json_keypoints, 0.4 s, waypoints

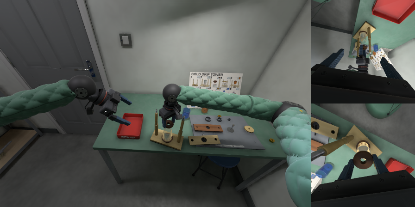R 588 -138 167, 0 0 -100, -47 88 0, 56. L 559 71 304, 9 -65 -75, 99 -3 15, 109. Base. Camera 147 -9 688, 76 -9 -64, -12 -99 0
{"right": {"points": [587.4, -137.5, 286.7, 605.2, -171.2, 166.8, 569.9, -104.1, 166.7]}, "left": {"points": [547.9, 149.0, 393.7, 622.9, 68.6, 313.2, 495.2, 72.4, 294.1]}, "base": [0.0, 0.0, 0.000]}

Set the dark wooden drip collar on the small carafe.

{"right": {"points": [587.5, -137.7, 249.5, 604.1, -168.6, 129.5, 571.6, -106.6, 129.5]}, "left": {"points": [547.9, 149.0, 393.9, 622.9, 68.8, 313.2, 495.2, 72.6, 294.1]}, "base": [0.0, 0.1, 0.000]}
